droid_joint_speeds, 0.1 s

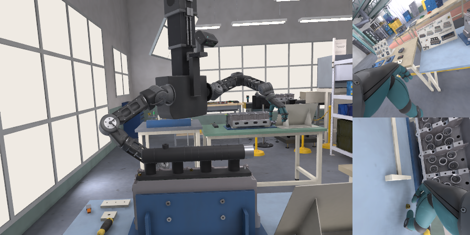R joints -22 69 -45 117 -25 -80 78, 253 -470 9, -9 -64 -76, 98 -19 4, 12, tips 18 28 107, 17 66 108, 7 43 74, -10 40 66. L joints 35 108 -41 130 83 -42 26, 431 397 348, 0 -1 -100, -99 17 0, 80, tips 15 1 124, 23 -95 125, 6 -95 126, -10 -40 66. Torso joints 404. Base. Camera 1209 -1083 583, -76 63 -12, 64 76 -5

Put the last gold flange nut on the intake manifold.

[0.02, -0.10, -0.02, -0.12, -0.06, 0.05, 0.00, 0.88, 0.000, 0.000, 0.000, 0.000, 0.000, 0.000, 0.000, 0.000, 0.000, 0.000, 0.000, 0.000, 0.00, 0.01, 0.00, 0.00, 0.01, 0.00, 0.00, 0.16, 0.000, 0.000, 0.000, 0.000, 0.000, 0.000, 0.000, 0.000, 0.000, 0.000, 0.000, 0.000, 0.000, 0.000, 0.000, 0.00]
